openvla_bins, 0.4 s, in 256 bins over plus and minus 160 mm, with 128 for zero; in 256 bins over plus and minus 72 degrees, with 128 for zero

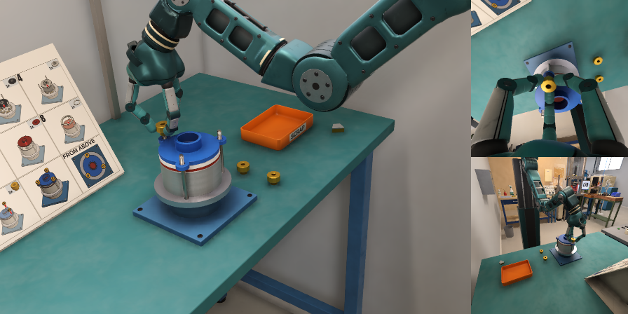R -131 -59 1046, 6 86 51, 100 -6 0, 20, tips 0 -20 152, 15 9 151, -16 9 151. Base. Camera 1494, -6 -86 -51

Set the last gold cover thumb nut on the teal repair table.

139 106 140 128 131 130 9 128 128 128 128 128 128 128 128 128 128 128 128
